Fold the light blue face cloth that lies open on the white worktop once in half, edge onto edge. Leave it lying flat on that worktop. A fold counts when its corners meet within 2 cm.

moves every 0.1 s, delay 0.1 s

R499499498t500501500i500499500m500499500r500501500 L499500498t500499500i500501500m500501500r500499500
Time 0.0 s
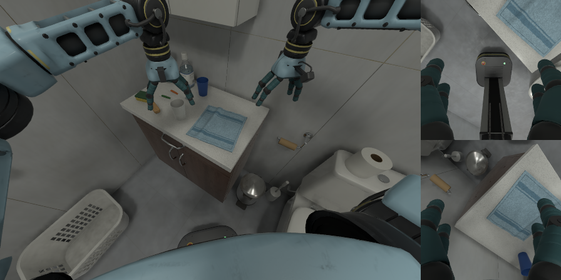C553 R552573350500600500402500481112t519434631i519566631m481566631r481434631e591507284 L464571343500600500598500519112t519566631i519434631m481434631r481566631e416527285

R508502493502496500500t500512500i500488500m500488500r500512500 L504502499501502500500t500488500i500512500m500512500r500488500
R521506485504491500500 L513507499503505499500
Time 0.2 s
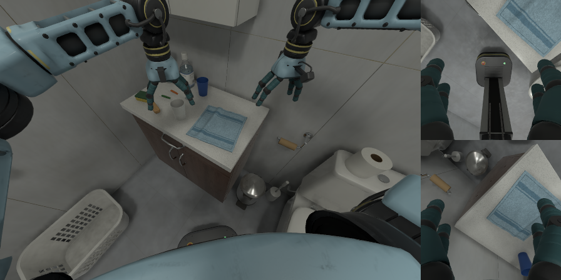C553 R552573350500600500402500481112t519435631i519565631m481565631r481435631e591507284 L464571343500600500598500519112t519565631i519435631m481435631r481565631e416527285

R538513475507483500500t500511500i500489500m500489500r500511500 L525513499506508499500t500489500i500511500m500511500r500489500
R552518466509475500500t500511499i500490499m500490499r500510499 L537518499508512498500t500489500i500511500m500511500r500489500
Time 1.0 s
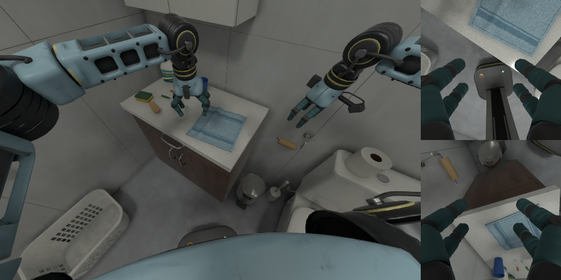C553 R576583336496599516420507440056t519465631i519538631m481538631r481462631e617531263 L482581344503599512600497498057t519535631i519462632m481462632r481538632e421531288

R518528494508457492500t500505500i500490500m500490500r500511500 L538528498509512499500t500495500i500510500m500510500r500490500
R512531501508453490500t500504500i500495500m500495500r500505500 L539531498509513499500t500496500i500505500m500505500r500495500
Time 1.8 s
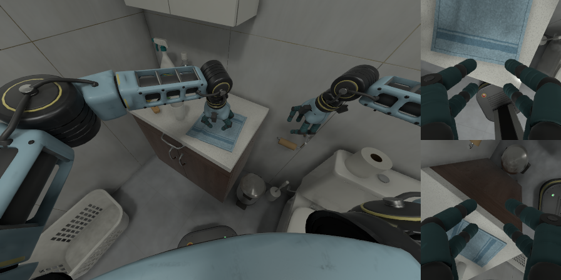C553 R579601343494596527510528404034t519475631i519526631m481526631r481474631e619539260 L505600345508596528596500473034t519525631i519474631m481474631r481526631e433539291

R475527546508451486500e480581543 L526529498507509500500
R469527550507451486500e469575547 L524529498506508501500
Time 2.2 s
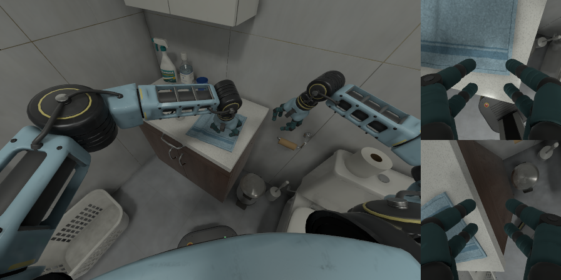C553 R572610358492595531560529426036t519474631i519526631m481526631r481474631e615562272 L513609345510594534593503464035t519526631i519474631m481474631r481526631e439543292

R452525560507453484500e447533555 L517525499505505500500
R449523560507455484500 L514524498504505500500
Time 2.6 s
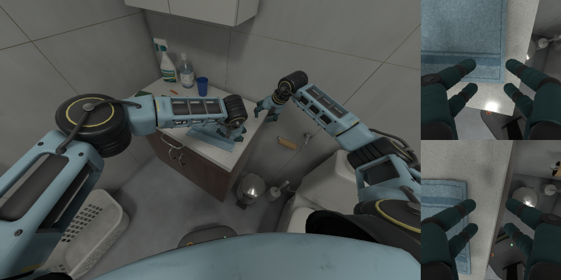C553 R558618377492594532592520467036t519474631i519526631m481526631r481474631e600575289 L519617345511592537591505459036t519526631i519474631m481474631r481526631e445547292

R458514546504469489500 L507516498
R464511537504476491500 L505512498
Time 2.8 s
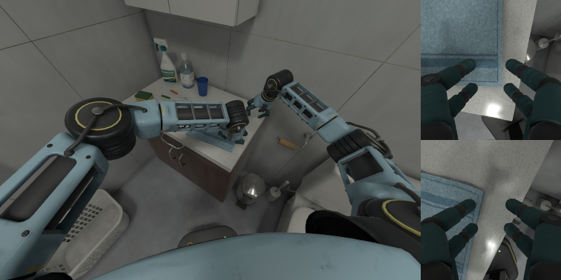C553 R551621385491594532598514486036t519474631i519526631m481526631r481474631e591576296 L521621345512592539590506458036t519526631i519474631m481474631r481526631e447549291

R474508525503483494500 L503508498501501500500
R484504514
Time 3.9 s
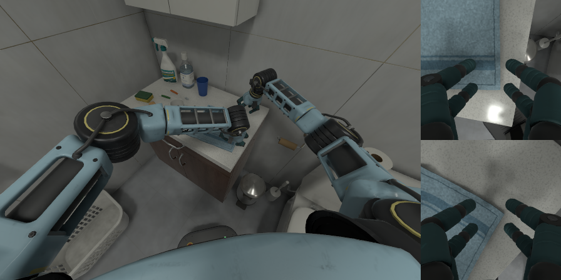C553 R543624394491594534600507505036t519474631i519526631m481526631r481474631e577575304 L522624344512591539590507457036t519526631i519474631m481474631r481526631e449551291

hold
hold
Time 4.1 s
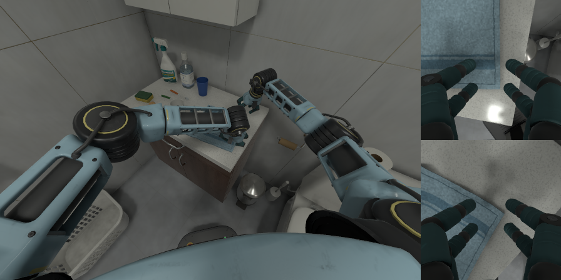C553 R543624394491594534600507505036t519474631i519526631m481526631r481474631e577575304 L522624344512591539590507457036t519526631i519474631m481474631r481526631e449551291

R499499498
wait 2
R499510498 L499510499
R500521499 L500521500
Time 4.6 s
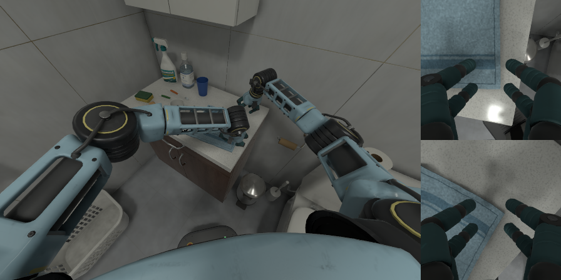C553 R543624394491594534600507505036t519474631i519526631m481526631r481474631e577575304 L522624344512591539590507457036t519526631i519474631m481474631r481526631e449551291

R500529499 L500529500
R500529500 L500529500
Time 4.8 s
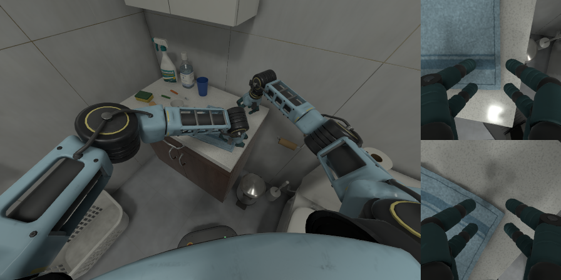C553 R543626394491594533600507505036t519474631i519526631m481526631r481474631e577576304 L522626344512591539590507457036t519526631i519474631m481474631r481526631e449552291

R499524499 L500524499
R499518498 L499519499
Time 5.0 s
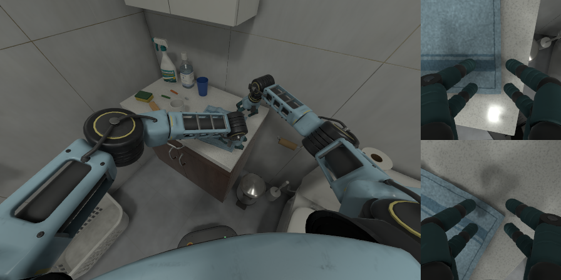C553 R543631394491594533600507505036t519474631i519526631m481526631r481474631e576577304 L522631344512591539590507457036t519526631i519474631m481474631r481526631e451555290

R499511498
hold
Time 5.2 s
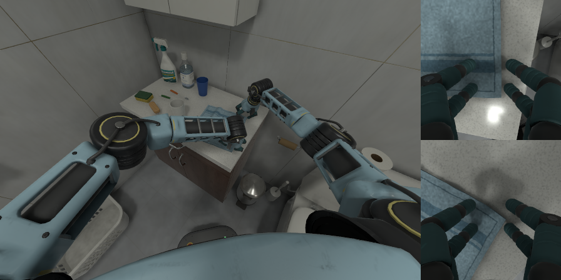C553 R543635394491594533600507505036t519474631i519526631m481526631r481474631e575578304 L522634344512591539590507457036t519526631i519474631m481474631r481526631e451557290

L499503499
L499503499
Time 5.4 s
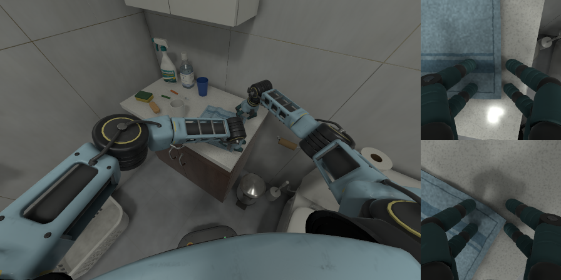C553 R543635394491594534600507505036t519474631i519526631m481526631r481474631e575579304 L522635345512591539590507457036t519526631i519474631m481474631r481526631e452558290

R499503499500500500500m500501500
hold
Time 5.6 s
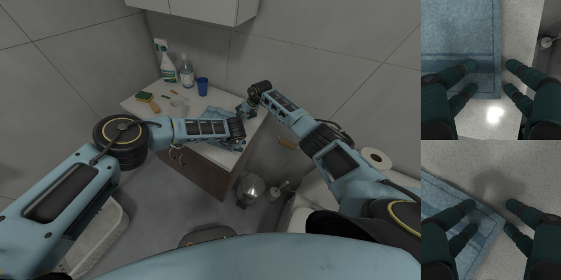C553 R543636395492594534600507505036t519474631i519526631m481525631r481474631e575579305 L522635345512591539590506457036t519526631i519474631m481474631r481525631e452558291

Rt500505500i500494500m500496501r500506500 Lt500495500i500505500m500505500r500496500
Rm500496501
Rt500505500i500494500r500506500 Lt500494500i500505500m500505500
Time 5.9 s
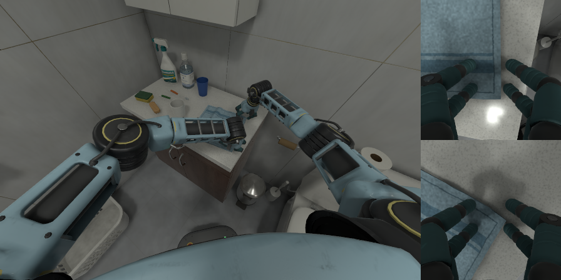C553 R543636395492594534600507506034t519475631i519525631m481525630r481475631e575579305 L522635345512591539590506457034t519525631i519475631m481474631r481525631e452558291

Rt500505500i500494500m500495500r500506500 Lt500494500i500505500m500505500r500496500
Rt500505500i500494500m500495500r500506500 Lt500494500i500505500m500505500
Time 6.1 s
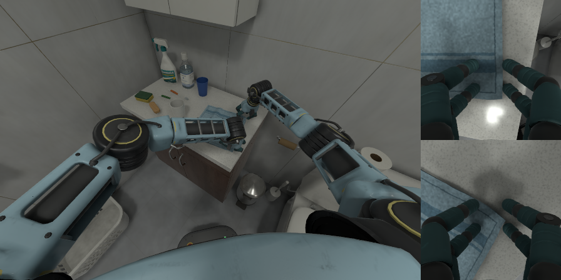C553 R543635395492594534600506506026t519479631i519521631m481524631r481479631e574579305 L522635345512591539590506457026t519521631i519478631m481478631r481524631e451558291

Rt500505500i500494500r500506500 Lt500494500i500505500m500505500r500496500
Rt500505500i500494500r500506500 Lt500494500i500505500m500505500r500501500
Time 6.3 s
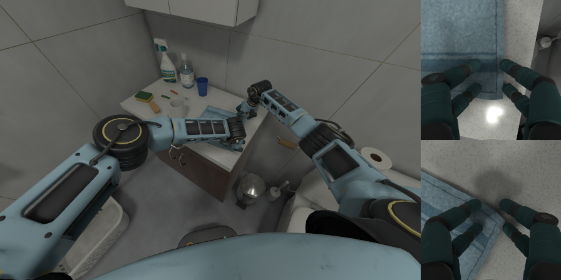C553 R543635395492594534600506506019t519482631i519518631m481524631r481481632e574578305 L522635345512591539590506457020t519517631i519481631m481480631r481524631e451558291

R498503499t500505500i500494500m500495500r500506500 Lt500494500i500505500m500505500
Rt500505500i500494500r500507500 Lt500494500i500505500m500505500
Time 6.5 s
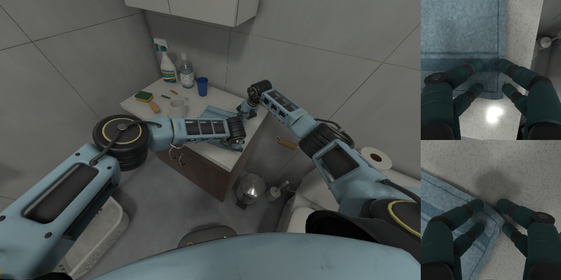C553 R543635395492594534600506506013t519485631i519514631m481523631r481484632e574578305 L522635345512591539590506457014t519514631i519484631m481483631r481524631e451558291

Rt500505500i500494500m500499500r500507499 Lt500494500i500505500m500505500r500501501
Rt500505500i500494500r500507499 Lt500494500i500505500m500505500r500501501
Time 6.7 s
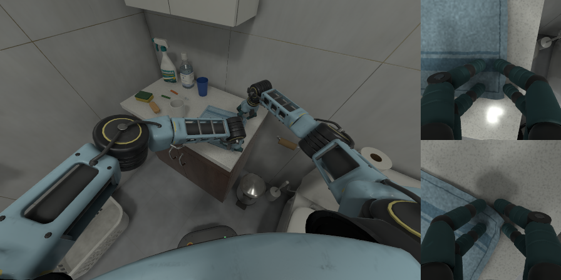C553 R543635395492594534600506506007t519488631i519511631m481523631r481487632e574578305 L522635345512591539590506457007t519510631i519486631m481485631r481525630e451558291

Rt500505500i500494500r500507499 Lt500494500i500505500m500506500
Rt500505500i500494500r500507499 Lt500494500i500505500m500506500
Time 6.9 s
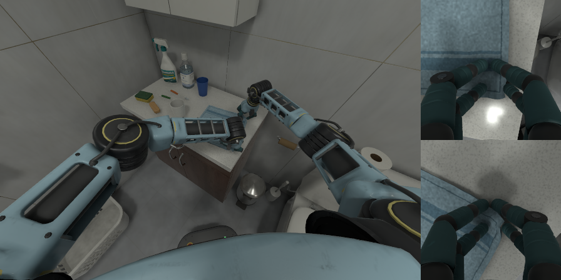C553 R543635395492594534600507506000t519491631i519507631m481523631r481489632e575578305 L522635345512591539590506457001t519506631i519489631m481488631r481525631e452558291

Rt500506499i500494499m500500501r500506499 Li500505500m500506500
Rt500507499i500494499r500506499 Li500506499m500506499
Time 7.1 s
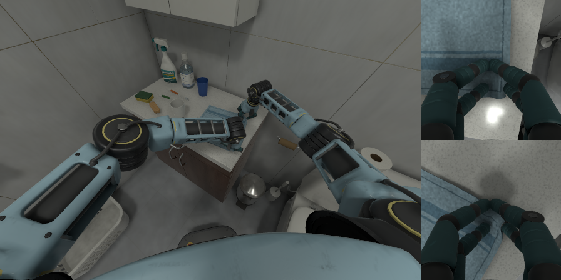C553 R543635395492594534600507506000t519493632i519506632m481524631r481492632e575579305 L522635345512591539590506457000t519504632i519490632m481490632r481526631e452558291

Rr500506499 Li500508499m500507500
Rt500503499i500494498m500498500r500503499 Lm500506499
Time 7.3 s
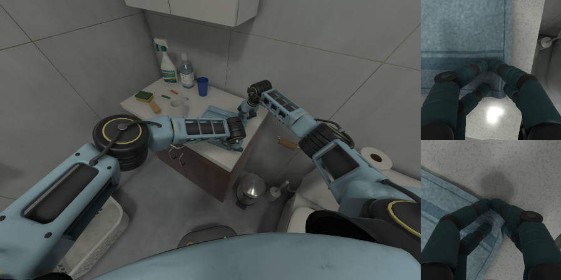C553 R543635395492594534600507506000t519494632i519506633m481524631r481494632e575579305 L522635345512591539590506457000t519503633i519491632m481493632r481526631e452558291

Rt500511494i500481490m500484495r500515492 Li500509498m500505499
Rt500519489i500469481m500472489r500525484 Lt500491496i500512495m500508496r500492499
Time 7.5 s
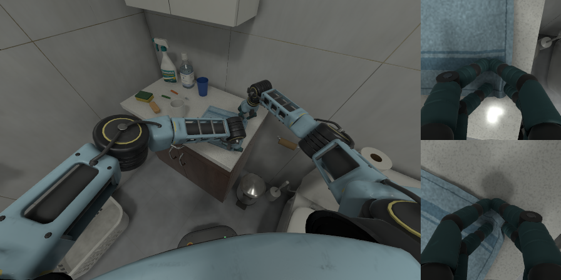C553 R543635395492594534600507506000t519494633i519507634m481524631r481495632e575579305 L522635345512591539590506457000t519504633i519491633m481496632r481526631e452558291

Rt500524484i500463473m500466483r500530478 Lt500484491i500523487m500518489r500480494
Rt500523486m500474487r500523483 Lt500477485i500533477m500526481r500469487
